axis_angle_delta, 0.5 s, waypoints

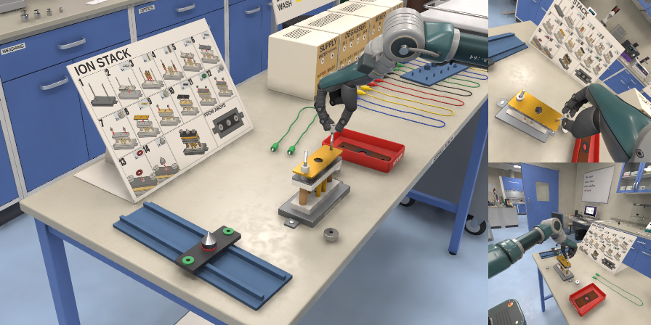R 437 -426 160, 1 0 -100, 99 -17 1, 6, tips 15 36 124, 24 56 125, 6 58 125, -10 43 56, -22 42 51. Base. Camera 167 528 636, 38 -78 -50, -90 -44 0

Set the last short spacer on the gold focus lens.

position: 0.0 0.0 -1.0; gripper: 0.0; thumb: 0.2 1.3 -0.4; index: -0.1 -0.7 -0.3; middle: 0.0 -0.6 -0.3; ring: 0.0 0.0 0.0; little: 0.0 0.0 0.0
base: 0.0 0.0 0.0
